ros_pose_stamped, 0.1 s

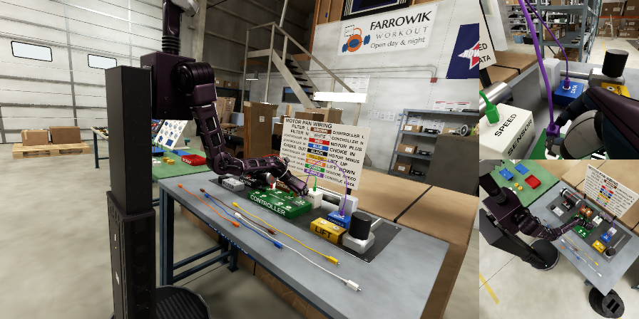R 551 -324 84, 64 1 -77, 2 -100 1, 2, tips 14 29 104, 14 50 105, 5 38 52, -8 36 47, -18 35 42. Base. Camera -330 -875 463, 64 73 -24, 77 -64 8
pose: {position: {x: 0.5507, y: -0.3240, z: 0.0844}, orientation: {x: 0.940, y: 0.014, z: 0.341, w: 0.002}}
gripper: {position: 0.0025}
thumb: {thumb_x: 0.0135, thumb_y: 0.0289, thumb_z: 0.1038}
index: {index_x: 0.0140, index_y: 0.0498, index_z: 0.1049}
middle: {middle_x: 0.0051, middle_y: 0.0382, middle_z: 0.0522}
ring: {ring_x: -0.0082, ring_y: 0.0357, ring_z: 0.0470}
little: {little_x: -0.0184, little_y: 0.0354, little_z: 0.0424}
base: {forward: 0.0000, left: 0.0000, turn_left: 0.000}

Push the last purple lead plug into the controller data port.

pose: {position: {x: 0.5521, y: -0.3216, z: 0.0788}, orientation: {x: 0.940, y: 0.012, z: 0.340, w: 0.036}}
gripper: {position: 0.0001}
thumb: {thumb_x: 0.0148, thumb_y: 0.0389, thumb_z: 0.1007}
index: {index_x: 0.0148, index_y: 0.0399, index_z: 0.1006}
middle: {middle_x: 0.0050, middle_y: 0.0378, middle_z: 0.0527}
ring: {ring_x: -0.0084, ring_y: 0.0350, ring_z: 0.0478}
little: {little_x: -0.0179, little_y: 0.0350, little_z: 0.0429}
base: {forward: 0.0000, left: -0.0001, turn_left: 0.000}
